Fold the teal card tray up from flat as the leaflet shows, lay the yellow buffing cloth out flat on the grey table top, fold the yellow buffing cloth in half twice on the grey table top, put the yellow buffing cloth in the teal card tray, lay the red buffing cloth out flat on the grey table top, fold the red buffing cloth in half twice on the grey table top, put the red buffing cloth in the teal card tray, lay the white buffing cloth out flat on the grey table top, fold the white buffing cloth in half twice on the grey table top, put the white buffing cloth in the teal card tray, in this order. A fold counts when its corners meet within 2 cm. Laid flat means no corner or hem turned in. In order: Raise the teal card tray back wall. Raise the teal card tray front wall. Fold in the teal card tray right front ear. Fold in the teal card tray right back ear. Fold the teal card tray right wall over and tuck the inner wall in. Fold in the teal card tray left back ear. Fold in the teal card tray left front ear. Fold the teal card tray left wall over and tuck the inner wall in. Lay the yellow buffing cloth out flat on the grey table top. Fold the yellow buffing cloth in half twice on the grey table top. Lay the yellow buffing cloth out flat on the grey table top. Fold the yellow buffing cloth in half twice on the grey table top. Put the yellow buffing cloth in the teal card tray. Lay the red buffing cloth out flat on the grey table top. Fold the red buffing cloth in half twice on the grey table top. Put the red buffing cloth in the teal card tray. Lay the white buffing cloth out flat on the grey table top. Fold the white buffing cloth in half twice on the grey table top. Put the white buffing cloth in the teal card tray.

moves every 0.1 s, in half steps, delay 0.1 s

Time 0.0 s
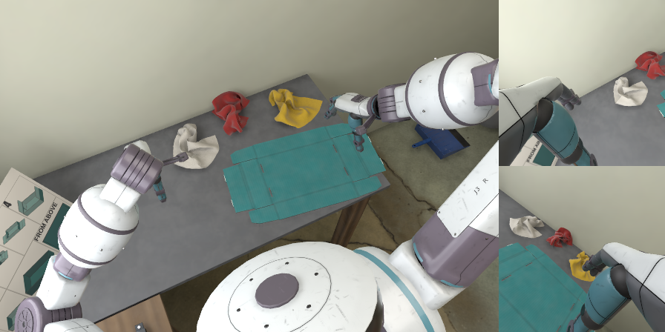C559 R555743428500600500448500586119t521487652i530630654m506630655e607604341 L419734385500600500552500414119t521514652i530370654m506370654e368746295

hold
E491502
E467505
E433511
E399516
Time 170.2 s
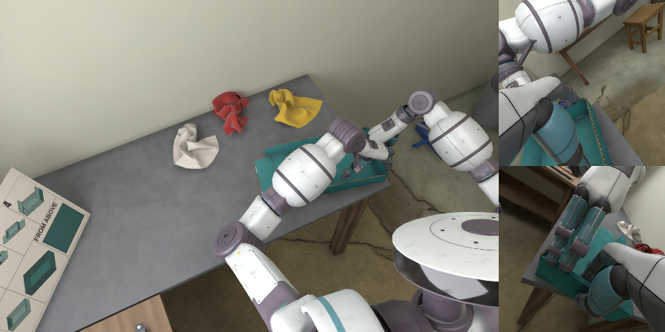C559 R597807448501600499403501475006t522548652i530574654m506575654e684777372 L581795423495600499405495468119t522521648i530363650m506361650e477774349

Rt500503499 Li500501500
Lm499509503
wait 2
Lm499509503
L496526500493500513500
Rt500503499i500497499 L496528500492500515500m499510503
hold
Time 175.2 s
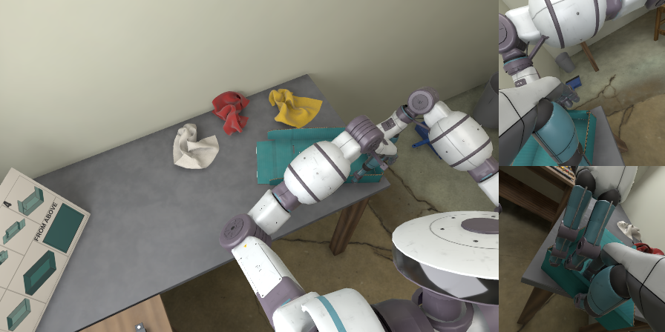C559 R597807448501600499403501475007t523548652i530576655m506573654e684777372 L586790420489599490421485440119t522520648i530363650m506363651e483773353

L517502488502468498500
L517500488502468498500
L518502486502468500500
L519500488502470500500
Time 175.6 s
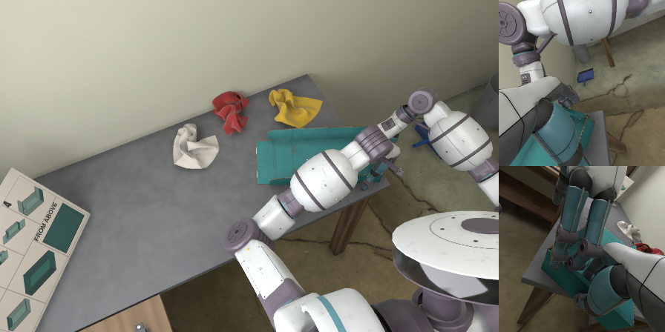C559 R597807448501600499403501475007t523548652i530576655m506573654e684777372 L590791417492599489436486425119t522520648i530363650m506363651e485776352

L517502488502470500500
L515502488502468500500
L517502488502468500500
L519500488502468500500e521502506
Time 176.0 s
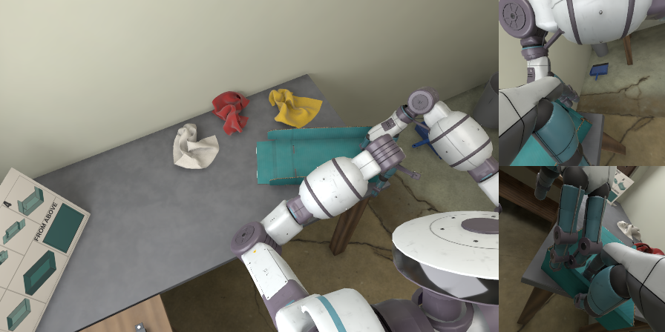C559 R597807448501600499403501475007t523548652i530576655m506573654e684777372 L594791414495599488458488410119t522520648i530363650m506363651e492780350

L519502488502468500500e510486517
L515500490502472500500e504478523
L513500491500480500500e504480521
L509498495500488502500
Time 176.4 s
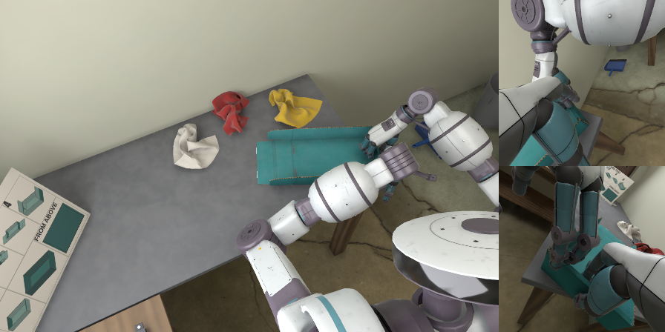C559 R597807448501600499403501475007t523548652i530576655m506573654e684777372 L597791412498599489476489404119t522520648i530363650m506363651e493778353

L504500500500494500500
L500502500500498500500
hold
hold
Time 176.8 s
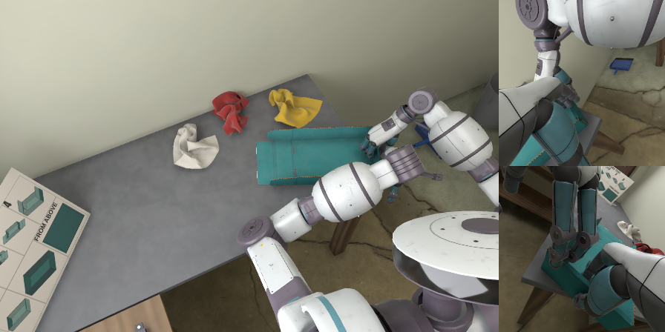C559 R597807448501600499403501475007t523548653i530576655m506573654e684777372 L598791412498599489482489402119t522520648i530363650m506363651e494777354

L492502497
L486504495
L483504494
L484504494
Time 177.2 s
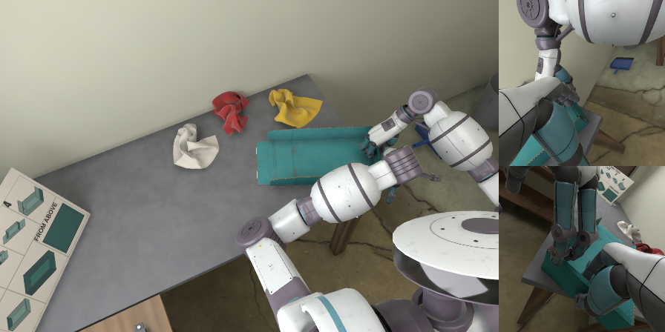C559 R597807448501600499403501475007t523547653i530576655m506573654e684777372 L597791411498599489482489402119t522520648i530363650m506363651e493778353

hold
hold
L500500500
hold
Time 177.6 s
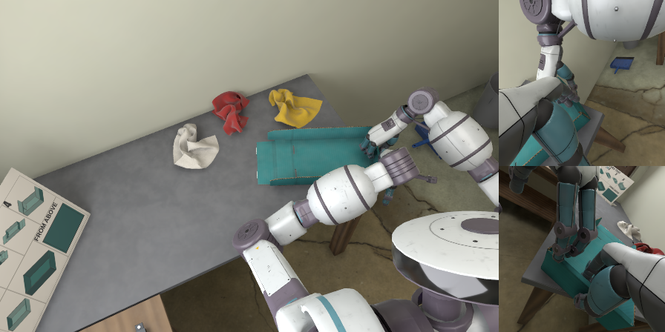C559 R597807448501600499403501475007t523547653i530576655m506573654e684777372 L595791410498599489482489402119t522520648i530363650m506363651e491778352

hold
L500502500e496494504
L500504500
L500506500
L500506500
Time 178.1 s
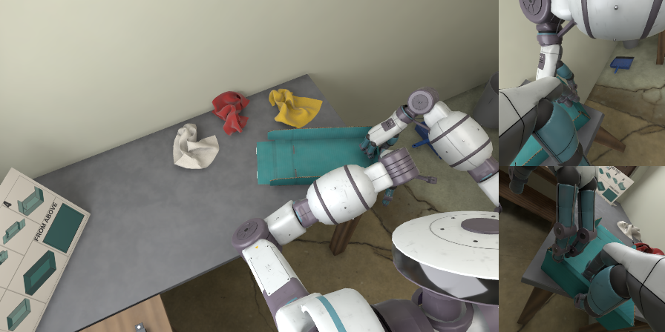C559 R597807448501600499403501475007t523547653i530575655m506573654e684777372 L594792410498599489482489402119t522520648i530363650m506363651e490777353

hold
L500504502
L500506500
L500506500
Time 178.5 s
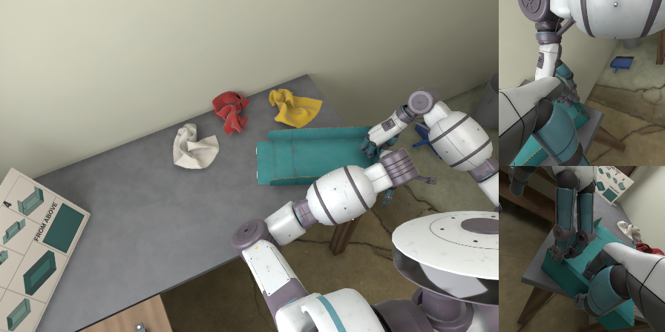C559 R597807448501600499403501475007t523547653i530576655m506573654e684777372 L594793410498599489482489402119t522520648i530363650m506363651e490778352

L500504500
L502506500
Rt498503499 L500506500
L500508500m500499500
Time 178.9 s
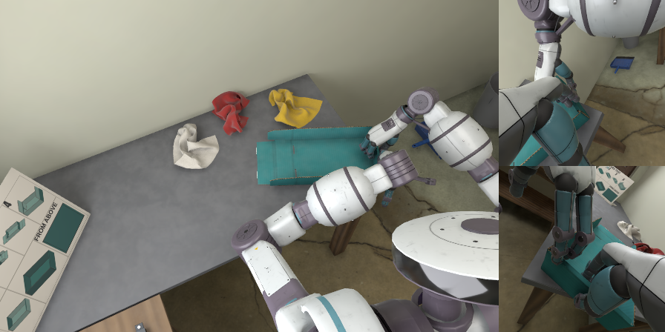C559 R597807448501600499403501475007t523547653i530575655m506573654e684777372 L594794410498599489482489402119t522520648i530363650m506363651e490778352

L500510500
L500512500
hold
L500514502
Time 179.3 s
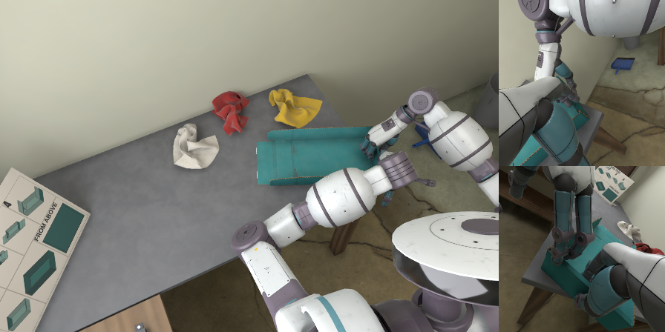C559 R597807448501600499403501475007t522547653i530575655m506573654e684777372 L594794410499600491482491402119t522520648i530363650m506363650e489778351

L500514502m500498500
L500516500
L500516500
L500516500
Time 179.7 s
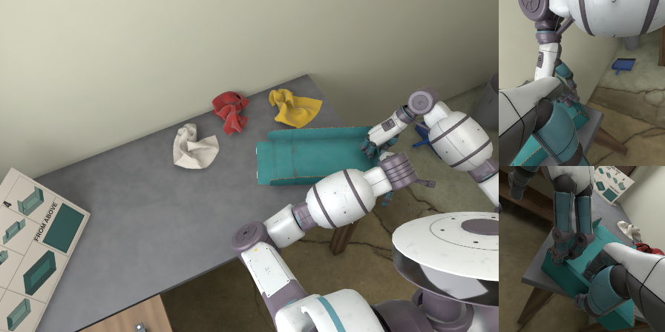C559 R597807448501600499403501475007t522547653i530575655m506573654e684777372 L595794410499600492482492402119t522520648i530363650m506364650e489779351

L500518500m500497501
L500520500
R500502502 L500520500m500496501
L500522500
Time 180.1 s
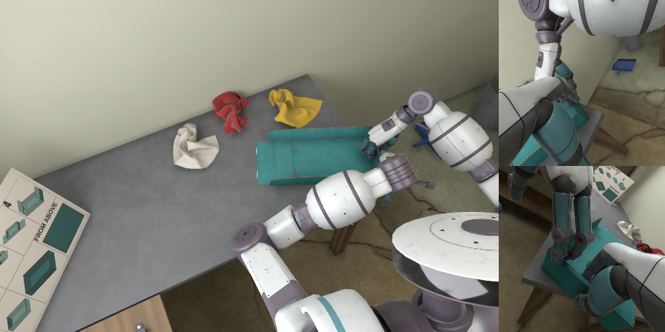C559 R597807448501600500403501475007t522547653i530576655m506573654e684777372 L595795410499600493482493402119t522520648i530363650m506364650e489779350

L500524502
L500524502m500496502
L500526502
L500528502
